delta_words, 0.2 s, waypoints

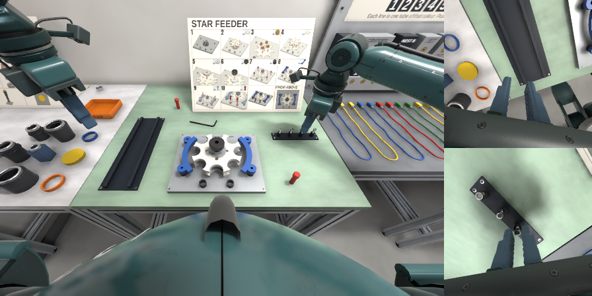R 261 326 374, -1 100 2, 50 -1 87, 14. L -290 210 265, 1 100 -1, 82 -1 -57, 22. Base. Head 0 49. Camera 371, 0 75 66, 100 0 0

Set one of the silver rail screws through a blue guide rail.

R right 0 cw 1 tipleft 1 close 13 L up 1 near 1 tipaway 0 B500500500 E499500
